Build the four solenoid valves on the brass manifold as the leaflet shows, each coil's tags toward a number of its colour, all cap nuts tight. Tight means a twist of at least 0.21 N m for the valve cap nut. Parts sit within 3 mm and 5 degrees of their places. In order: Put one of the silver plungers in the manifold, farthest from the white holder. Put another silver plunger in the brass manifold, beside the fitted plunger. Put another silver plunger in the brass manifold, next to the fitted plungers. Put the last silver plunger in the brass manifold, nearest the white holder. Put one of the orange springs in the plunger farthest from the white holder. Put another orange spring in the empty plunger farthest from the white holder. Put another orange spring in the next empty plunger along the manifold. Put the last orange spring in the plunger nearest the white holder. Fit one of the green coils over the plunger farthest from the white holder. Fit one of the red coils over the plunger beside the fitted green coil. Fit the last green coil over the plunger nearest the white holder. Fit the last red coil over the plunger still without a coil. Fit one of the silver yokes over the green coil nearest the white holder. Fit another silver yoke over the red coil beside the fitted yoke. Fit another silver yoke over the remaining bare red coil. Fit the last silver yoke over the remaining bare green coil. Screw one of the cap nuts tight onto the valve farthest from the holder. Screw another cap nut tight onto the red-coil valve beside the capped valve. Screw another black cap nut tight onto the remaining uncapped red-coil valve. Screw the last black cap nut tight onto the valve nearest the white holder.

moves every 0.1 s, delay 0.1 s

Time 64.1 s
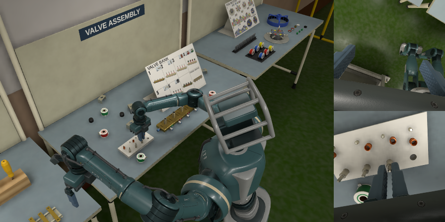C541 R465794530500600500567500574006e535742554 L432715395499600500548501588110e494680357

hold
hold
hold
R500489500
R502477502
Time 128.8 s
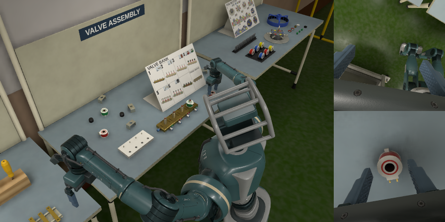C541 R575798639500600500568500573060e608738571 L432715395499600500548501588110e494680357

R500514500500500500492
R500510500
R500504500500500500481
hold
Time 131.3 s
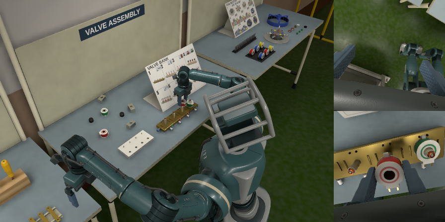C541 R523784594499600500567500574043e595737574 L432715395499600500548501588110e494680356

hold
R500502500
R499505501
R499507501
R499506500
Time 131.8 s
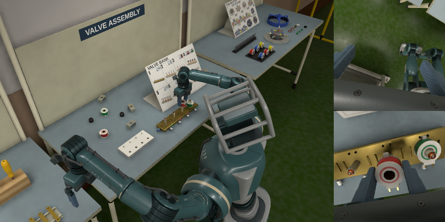C541 R523785594500600500567500574043e595737574 L432715395499600500548501588110e494680356

R500504500
R499503500
hold
R500501499
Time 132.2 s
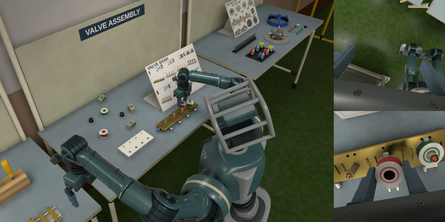C541 R522788595500600500567500574043e595738574 L432715395499600500548501588110e494680356

R501501499
R502501499
R502501501
hold
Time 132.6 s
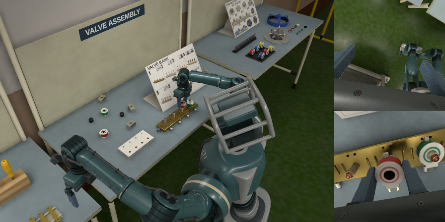C541 R523788594499600500567500574043e595738574 L432715395499600500548501588110e494680356

R500501501500500499500
R499502500
hold
hold
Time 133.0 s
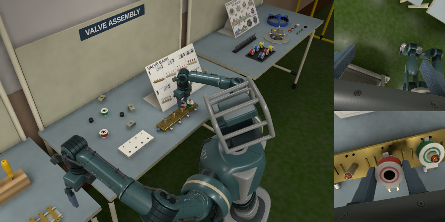C541 R523789594500600500567500574043e594738574 L432715395499600500548501588110e494680356

hold
R500509500
R500518500
R500520500
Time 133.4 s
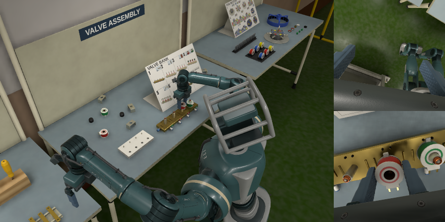C541 R523793594500600500567500574043e594739574 L432715395499600500548501588110e494680356

R500515500
R500509500
R500505500500500500511
hold
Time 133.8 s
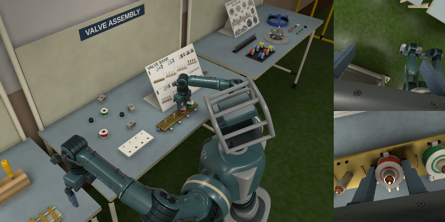C541 R523797594500600500567500574043e595740574 L432715395499600500548501588110e494680356

hold
hold
hold
hold
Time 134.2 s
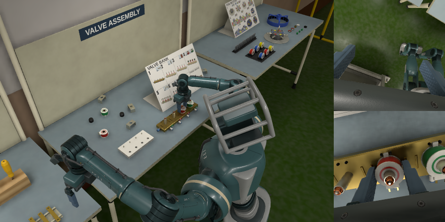C541 R523797594500600500567500574052e595741574 L432715395499600500548501588110e494680356

hold
hold
R500498500
R500487500
R500474499
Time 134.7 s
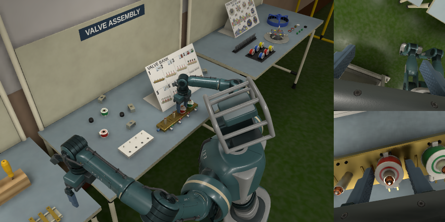C541 R523796594501600500567500574054e595740574 L432715395499600500548501588110e494680356

R500466492
R501466484
R502473480
R501483482
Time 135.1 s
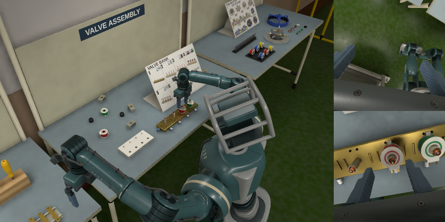C541 R523782590500600500567500574054e596737574 L432715395499600500548501588110e494680356

R501494489
R500500496
hold
hold
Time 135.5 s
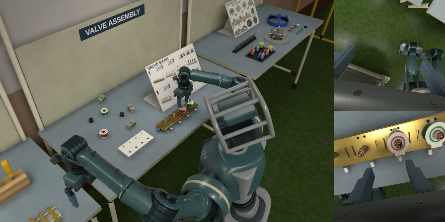C541 R523780586500600500567500574054e596737574 L432715395499600500548501588110e494680356

hold
B503499503
B513498513
B527496528
B541494541
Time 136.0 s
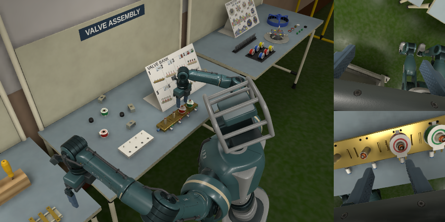C541 R517780587500600500565500576054e586737578 L431715393499600500545501589110e493680357

B552493551
B557493557
B559493559
B557493557
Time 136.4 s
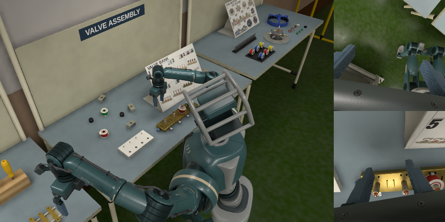C541 R475780589500600500553500585054e543737592 L421715385499600500531501595110e488680359

B551494551
B541495542
B529496529
B514498515
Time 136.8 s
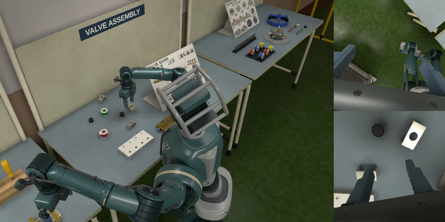C541 R437780586501600500540500592054e508737598 L413715376500600500517501599110e484680360

hold
hold
hold
hold
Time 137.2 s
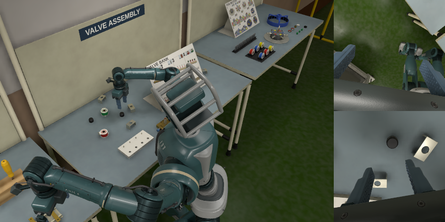C541 R434780585500600500539500592054e507737598 L413715374499600500515501599110e484680359

hold
hold
R498501501500490500506
R496502502500477500500
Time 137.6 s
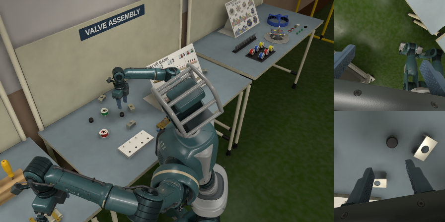C541 R434780585500600500538500592054e507737598 L413715375500600499515501599110e484680359

R492503503500464500500
R488504504500454501500
R483505506499450501500
R479507508500450500500
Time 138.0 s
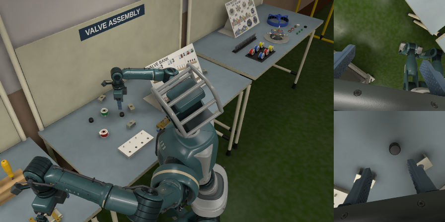C541 R430781587500600500480500598060e502738597 L413715375500600499515501599110e484680360

R476508509500449500500e479499493
R474509510500449501500
R473508511500449501500
R473510511500448501500
